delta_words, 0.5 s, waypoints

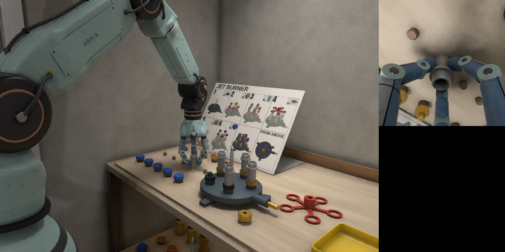R 16 341 937, 2 100 2, -86 1 50, 18, tips 0 -17 147, 14 9 146, -15 9 147. Camera 379, 0 23 97, 100 0 0

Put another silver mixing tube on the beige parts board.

R right 1 up 26 open 23t500487500i511505500m491505499
